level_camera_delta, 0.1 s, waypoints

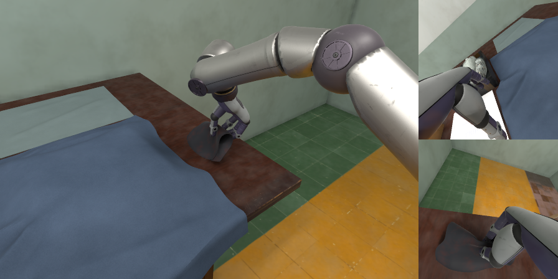R 45 445 683, -38 92 9, 90 35 25, 0, tips 16 29 135, 22 44 134, 6 45 134, -12 52 134. L -383 319 185, 0 100 0, 69 0 -72, 106, tips 17 12 136, 28 -115 137, 5 -116 138, -18 -116 134. Camera 502, 1 56 83, 100 -3 0

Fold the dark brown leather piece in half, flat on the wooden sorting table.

R508511503502500491500t502520494i500490495m500497498r500500500 L500500500
